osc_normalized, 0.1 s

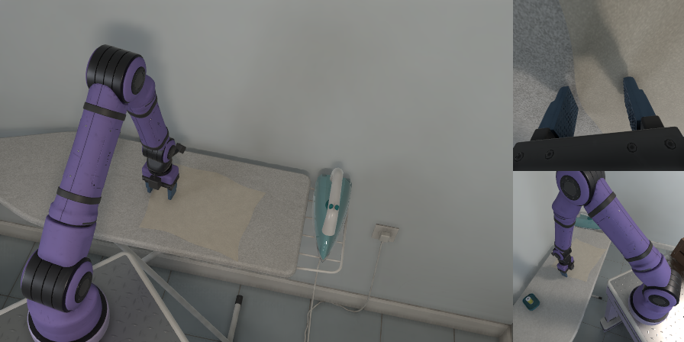R 511 -476 900, 0 -1 -100, -81 -58 1, 57. Camera -558 58 2407, 50 -42 -76, -56 -82 8

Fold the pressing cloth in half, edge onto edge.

[-0.001, 0.000, -0.015, 0.000, 0.000, 0.000, -0.21]
